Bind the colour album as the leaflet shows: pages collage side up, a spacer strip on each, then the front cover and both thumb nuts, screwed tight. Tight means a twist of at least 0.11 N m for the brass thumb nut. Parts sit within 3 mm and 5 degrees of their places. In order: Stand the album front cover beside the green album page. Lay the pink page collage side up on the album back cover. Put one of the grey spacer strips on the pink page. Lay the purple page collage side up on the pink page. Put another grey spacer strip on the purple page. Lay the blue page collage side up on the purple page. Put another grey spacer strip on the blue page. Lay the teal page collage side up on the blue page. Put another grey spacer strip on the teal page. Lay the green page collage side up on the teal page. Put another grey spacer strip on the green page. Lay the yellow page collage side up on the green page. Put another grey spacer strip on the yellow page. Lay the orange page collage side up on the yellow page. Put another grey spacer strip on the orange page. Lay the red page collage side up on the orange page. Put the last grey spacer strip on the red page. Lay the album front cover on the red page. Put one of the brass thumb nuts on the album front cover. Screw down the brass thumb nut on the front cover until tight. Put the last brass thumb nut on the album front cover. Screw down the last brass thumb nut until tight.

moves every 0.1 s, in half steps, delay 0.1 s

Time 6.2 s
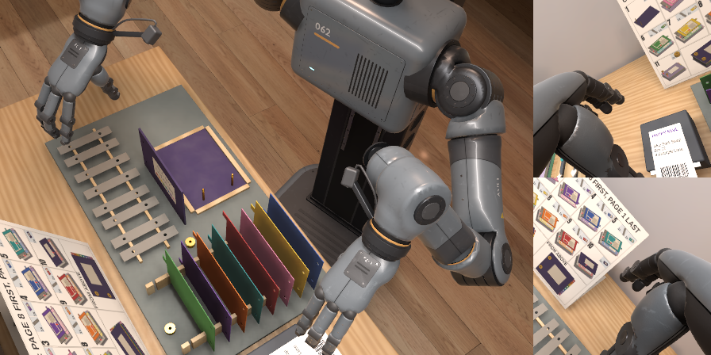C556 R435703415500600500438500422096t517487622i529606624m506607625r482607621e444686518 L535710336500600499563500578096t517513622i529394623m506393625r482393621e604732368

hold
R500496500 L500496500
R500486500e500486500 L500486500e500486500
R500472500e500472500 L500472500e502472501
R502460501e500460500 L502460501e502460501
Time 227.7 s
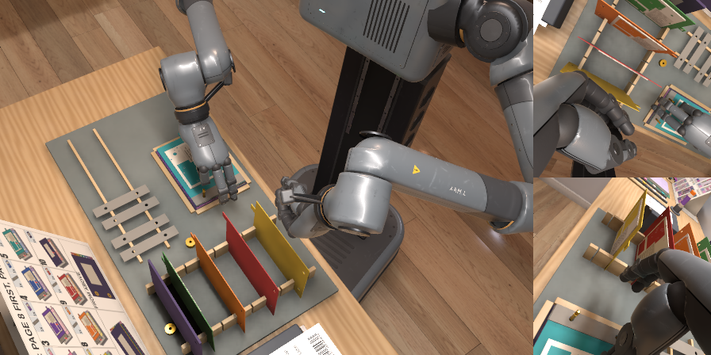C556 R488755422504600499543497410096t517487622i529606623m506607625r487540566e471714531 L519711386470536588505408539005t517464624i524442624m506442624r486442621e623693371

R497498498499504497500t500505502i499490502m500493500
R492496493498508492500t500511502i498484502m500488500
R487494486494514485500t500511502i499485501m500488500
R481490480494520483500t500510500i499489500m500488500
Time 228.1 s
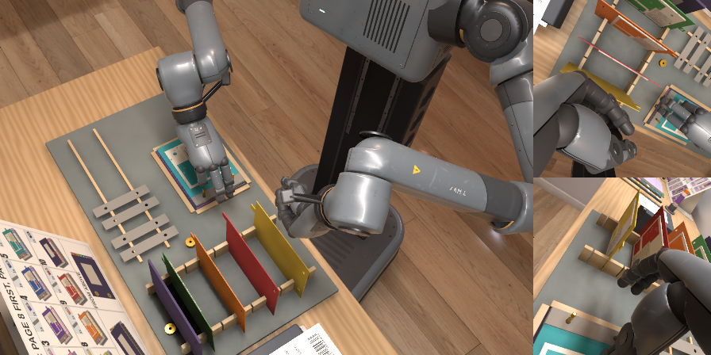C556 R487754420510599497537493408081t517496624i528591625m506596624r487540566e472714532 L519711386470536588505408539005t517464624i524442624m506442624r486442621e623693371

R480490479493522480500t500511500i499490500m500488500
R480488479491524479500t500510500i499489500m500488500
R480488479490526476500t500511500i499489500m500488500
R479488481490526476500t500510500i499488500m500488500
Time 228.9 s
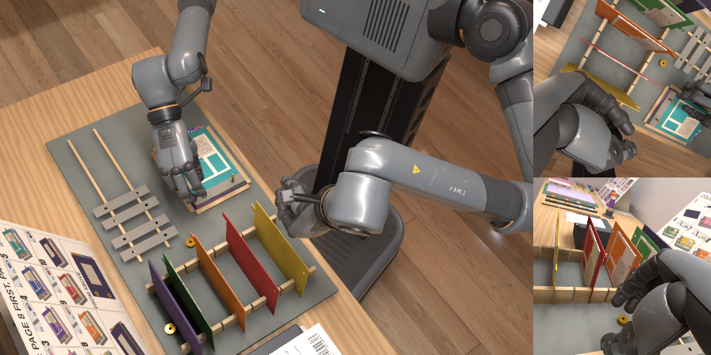C556 R480749411536591478500477403029t517520624i525564625m506567625r487540566e479719531 L519711386470536588505408539005t517464624i524442624m506442624r486442621e623693371

R480490479489526478500t500512500m500495500
R481490480490526476500t500503499i500496499m500497499
R481490480492524477500t501513496i499492497m500490497r500500498
R482490478492524477500t500504500i500500499m500498500r500500501
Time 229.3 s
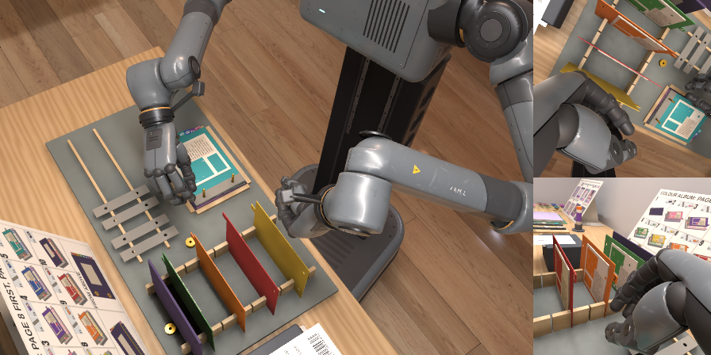C556 R475746405547580463475472407009t517532623i524557624m506558624r487540566e485724530 L519711386470536588505408539005t517464624i524442624m506442624r486442621e623693371

R482492478491526479500t501509498i500497499m500498499r500500499e538524485
R482492478491526479500t501515494i499493497m500495497r500500497
R484490479492524477500t500499501i500502501m500501501r500500501
R481490480490524476500t500502500i500501500m500499500r500501500
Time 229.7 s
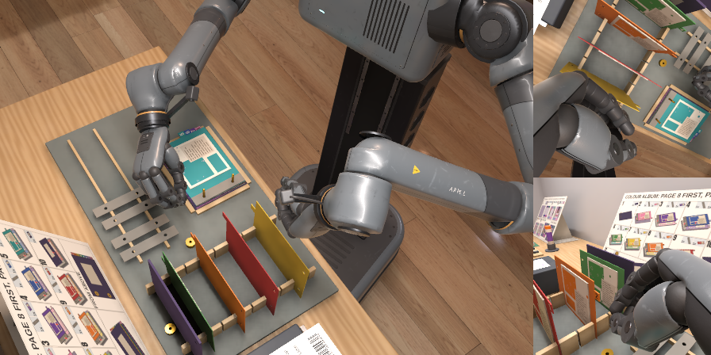C556 R471744400551569449453473416000t517542621i524555623m506554622r487540564e493728526 L519711386470536588505408539005t517464624i524442624m506442624r486442621e623693371

R481490480489526478500t499492503i500505502m500505503r500500502
R482490478491526479500
R485492478492524477500m500503501
R486494476493522480500
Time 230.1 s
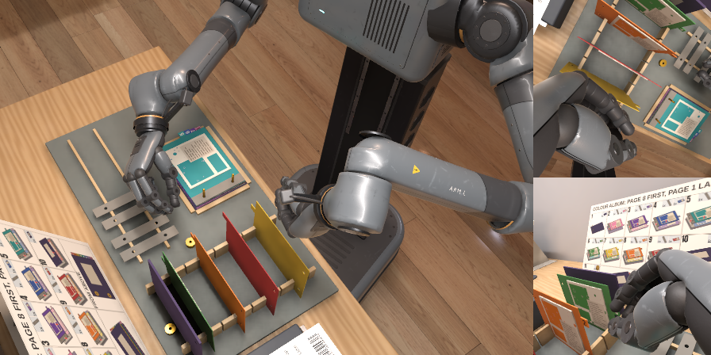C556 R468741396552558437436476427007t517536623i525559625m506559625r487540566e499731523 L519711386470536588505408539005t517464624i524442624m506442624r486442621e623693371

R490500473494522483500
R495506472494520483500e533510470
R501510470494518483500e523506476
R500512468494516485500e518504476
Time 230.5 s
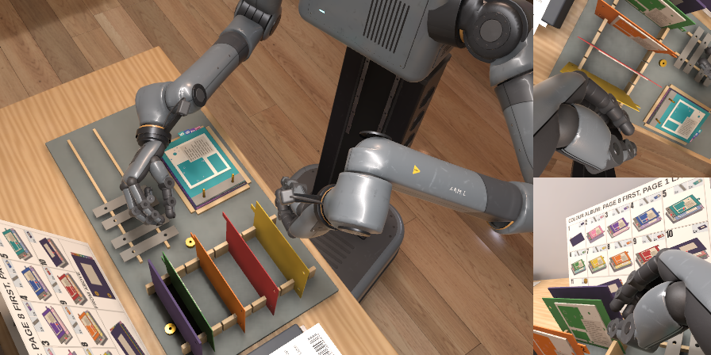C556 R466741389549547427423483438008t516534623i525559625m506559624r487540566e507734516 L519711386470536588505408539005t517464624i524442624m506442624r486442621e623693371

R502512469494516485500e519506474
R503514470494518485500e524506474
R502514471494518485500e525504473
R502512471494514487500e523502472
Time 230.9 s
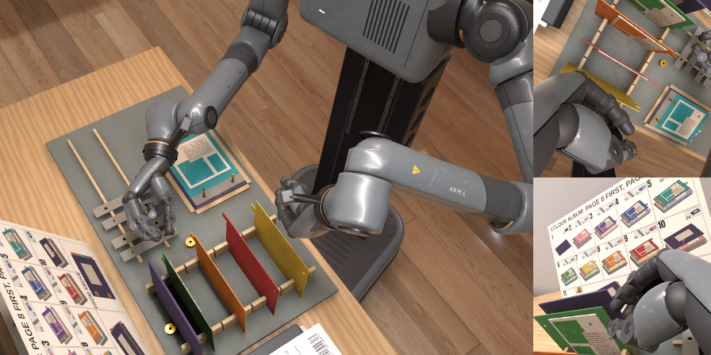C556 R466744382544539419415490449008t516534624i525559625m506559624r487540566e511735511 L519711386470536588505408539005t517464624i524442624m506442624r486442621e623693371

R500510479496510491500e517502478
R498506487498508495500e511500485
R498502495
hold
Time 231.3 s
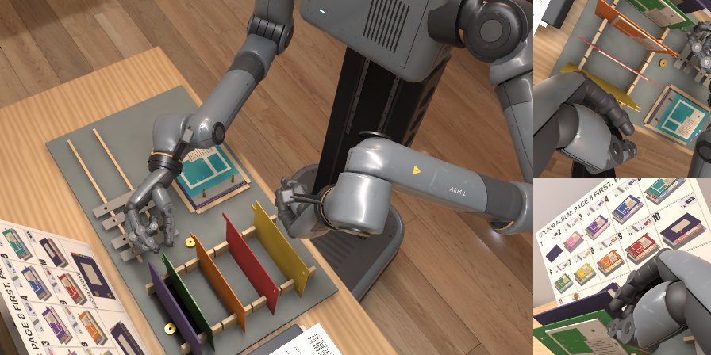C556 R466746378540534415411495455008t516534624i525559625m506559624r487540566e514735507 L519711386470536588505408539005t517464624i524442624m506442624r486442621e623693371

hold
R501500498
R501500494e492500498
R501502489e488500498
R502506488e490500494
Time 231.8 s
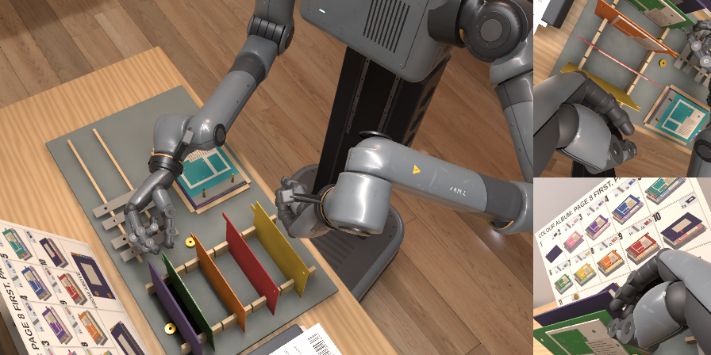C556 R466746377540534415411495456008t516534624i525559625m506559624r487540566e513735506 L519711386470536588505408539005t517464624i524442624m506442624r486442621e623693371

R503506486e492500493
R505504487e492500493
R507504488e495500493
R507506488e498500492
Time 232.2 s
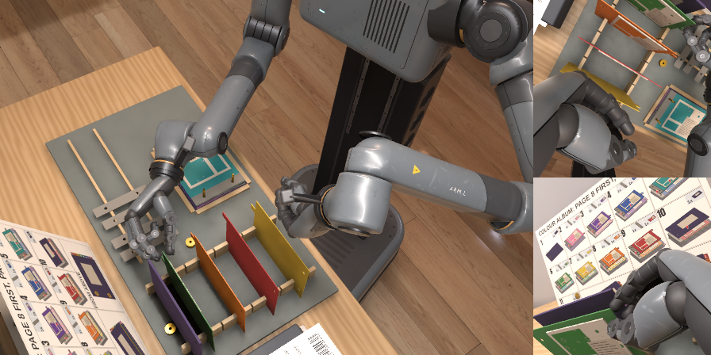C556 R467747374540534415411495455008t516534624i525559625m506559624r487540566e512735504 L519711386470536588505408539005t517464624i524442624m506442624r486442621e623693371

R506504490e499500493
R504502493
hold
hold
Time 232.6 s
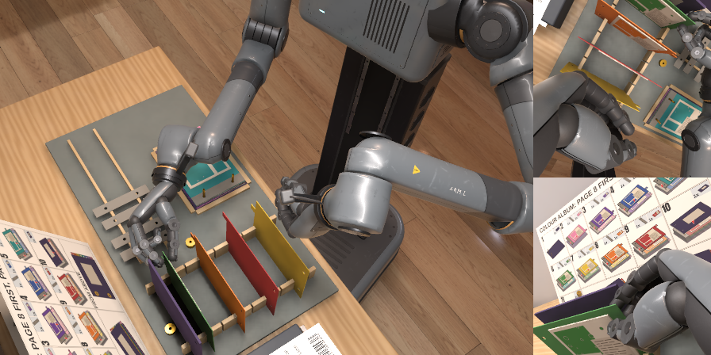C556 R468748372540534415411495456008t516534624i525559625m506559624r487540566e512735503 L519711386470536588505408539005t517464624i524442624m506442624r486442621e623693371

hold
Rt500505500i499494500m500495500
hold
Rt500505500i499493499m500495500
Rt500505500m500496500
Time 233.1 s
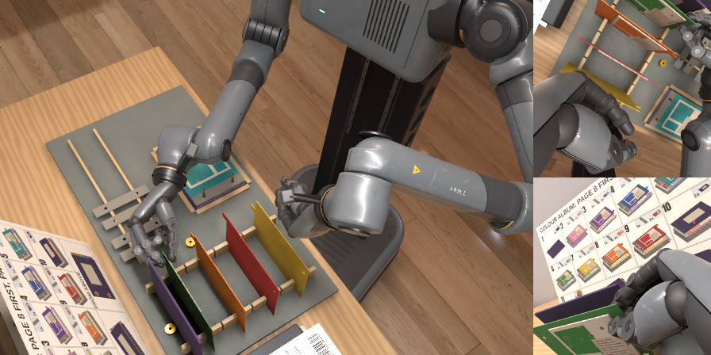C556 R468748372540534415411495456000t516538624i524555625m506555625r487540566e512735503 L519711386470536588505408539005t517464624i524442624m506442624r486442621e623693371

Rt502512495i499493497m500495497r500500499
Rt504524489i499488495m500490494r500500497
Rt505532482i499483492m500486491
Rt505531484r500500497
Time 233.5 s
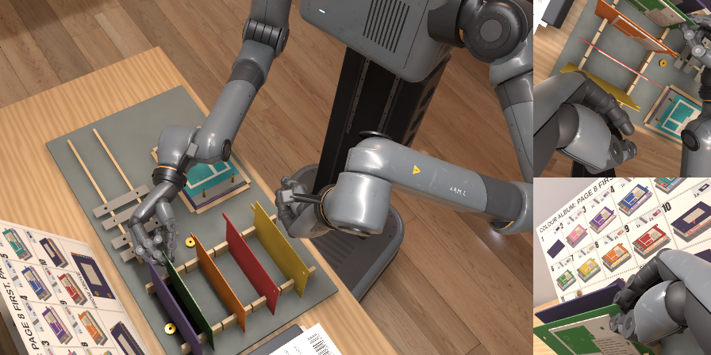C556 R468748372540534415411495456000t516541623i524553625m506553624r487540564e512735503 L519711386470536588505408539005t517464624i524442624m506442624r486442621e623693371

Ri499482492m500486492r500500497
Rr500500497
Rr500500497
R500498500
R500494500r500501497
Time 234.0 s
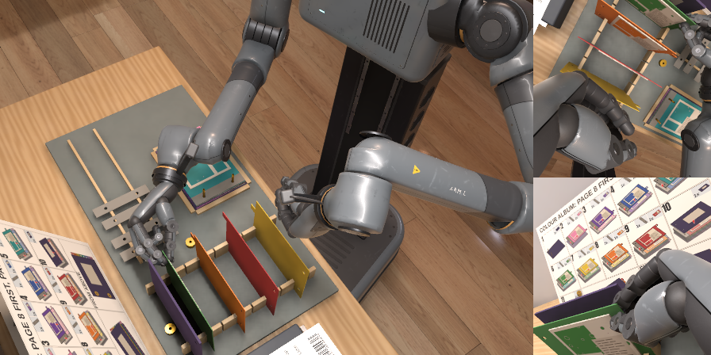C556 R468748372540534415411495456000t516541623i524553625m506553624r487540560e512735503 L519711386470536588505408539005t517464624i524442624m506442624r486442621e623693371

R500488500
R500480500
R500474500r500501499e494500503
R500472500e488500505
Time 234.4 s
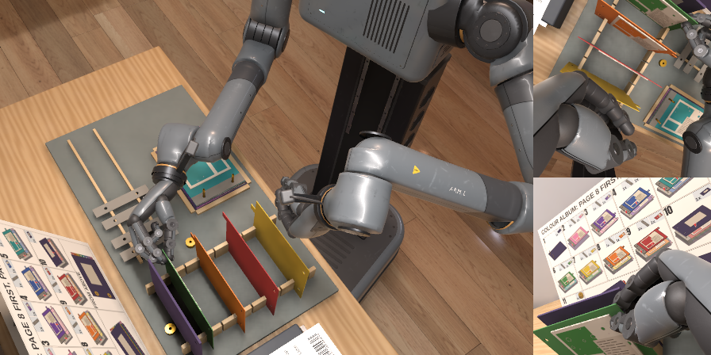C556 R468745372540534415411495456000t516541623i524553625m506553624r487541557e512735503 L519711386470536588505408539005t517464624i524442624m506442624r486442621e623693371

R500472500e485498506
R498468499498500499500e486498504
R496468502e489498503
R495468509e492500507
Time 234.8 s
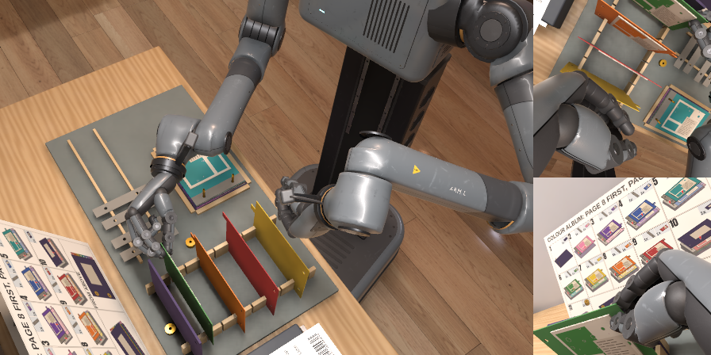C556 R468739372540534415411495456000t516541623i524553625m506553624r487542557e509735504 L519711386470536588505408539005t517464624i524442624m506442624r486442621e623693371

R487472523e485498519
R472480542
R459488560
R452494569
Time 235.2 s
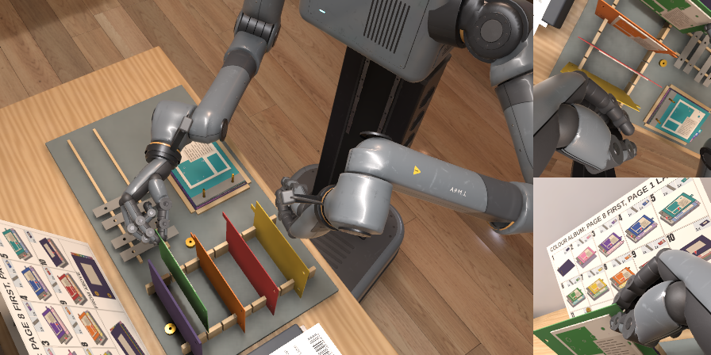C556 R465733377540534415410495456000t516541623i524553625m506553624r487542557e506734508 L519711386470536588505408539005t517464624i524442624m506442624r486442621e623693371

R450498573
R450496573
R450496575
R449494577
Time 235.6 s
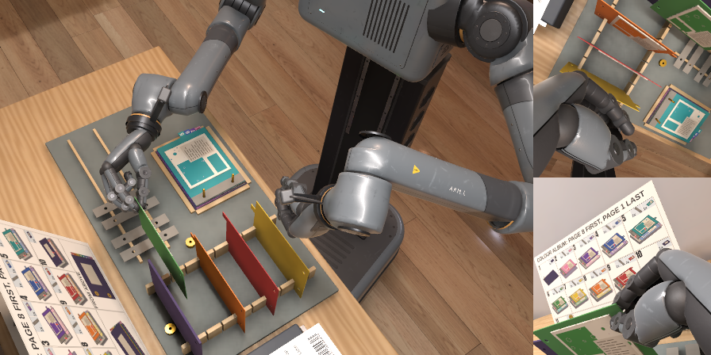C556 R453732394540533415410495456000t516541623i524553625m506553624r487542557e495728528 L519711386470536588505408539005t517464624i524442624m506442624r486442621e623693371

R452494576501500498500
R457494572502500497500
R468496565507500492500
R483498555511500485500
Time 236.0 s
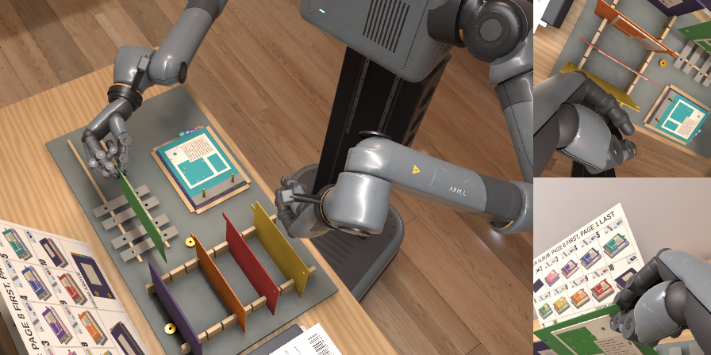C556 R443731411541534415410497456000t516541623i524553625m506553624r487542557e486717543 L519711386470536588505408539005t517464624i524442624m506442624r486442621e623693371

R498502545516500479500
R511502538519500474500
R514502536520502472500
R514504536520502472500i498481491r500501500e487464527
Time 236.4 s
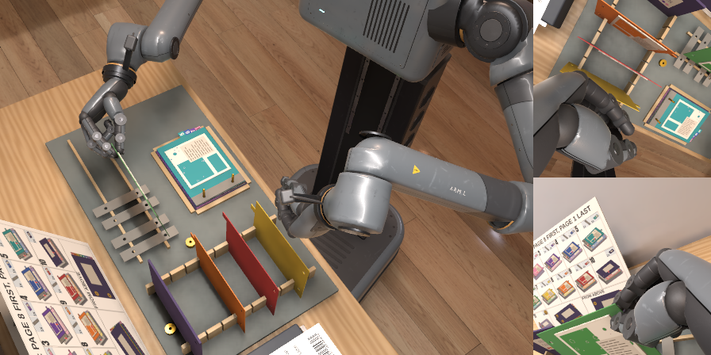C556 R443731419545536419411514457000t516541623i524553625m506553624r487542557e484711549 L519711386470536588505408539005t517464624i524442624m506442624r486442621e623693371

R514504536523500472500e481458526
R512504536523500472500e482458524
R512504536520500472500e485462522
R514504536520500472500e485464519
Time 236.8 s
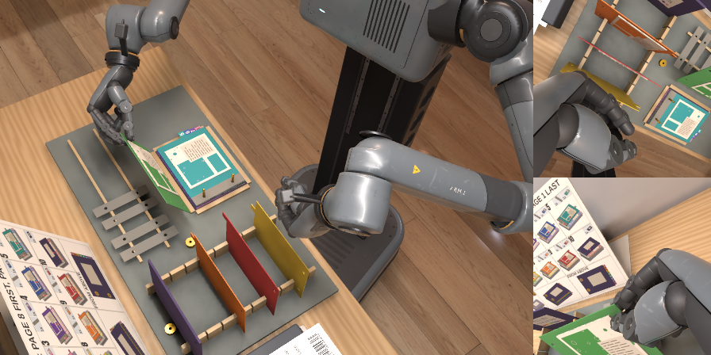C556 R446732428553539425417542463000t516541623i524553625m506553624r486543557e481701556 L519711386470536588505408539005t517464624i524442624m506442624r486442621e623693371

R515508534521500471500e485466514
R517512530523500472500
R516518528522502473500
R517522526520502472500
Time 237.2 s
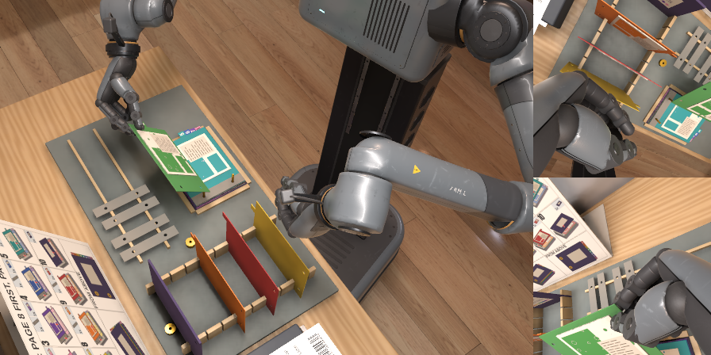C556 R450735436561538430428564473000t516541623i524553625m506553624r486543557e479695558 L519711386470536588505408539005t517464624i524442624m506442624r486442621e623693371

R516522525520500472500
R517524523521500471500
R517524523523500472500
R517524526522500473500
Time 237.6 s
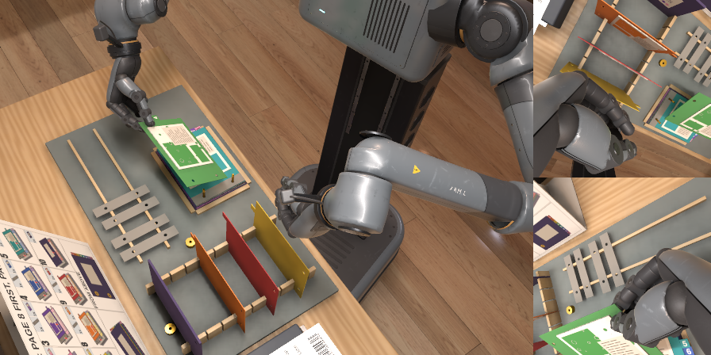C556 R454740441568535435444581485000t516541623i524553625m506553624r486543557e476693558 L519711386470536588505408539005t517464624i524442624m506442624r486442621e623693371

R517524526520500472500
R517526523520500472500
R514528520520502472500
R508530514519502474500
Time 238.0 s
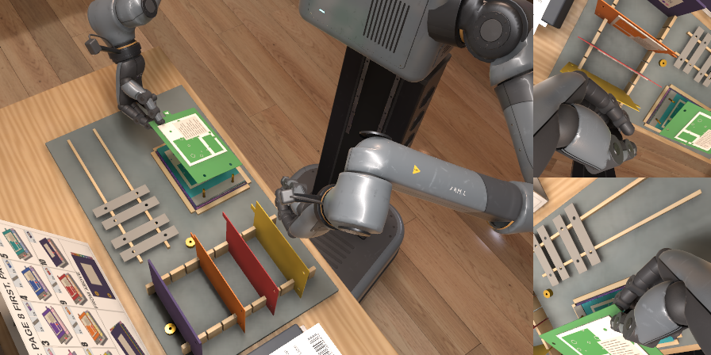C556 R457744446574530439460591497000t516541623i524553625m506553624r486543557e474692557 L519711386470536588505408539005t517464624i524442624m506442624r486442621e623693371

R503528506518500476500
R500526500517500478500
R501524498514500483500
R501518498510500487500
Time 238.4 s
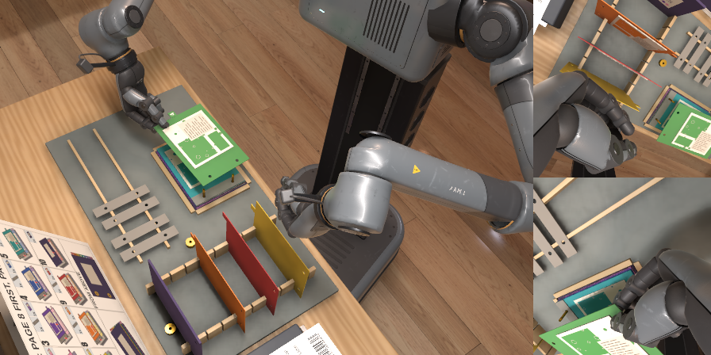C556 R458750448578524442477597510000t516541623i524553625m506553624r486543557e470694552 L519711386470536588505408539005t517464624i524442624m506442624r486442621e623693371

R500510500506500494500
hold
hold
hold
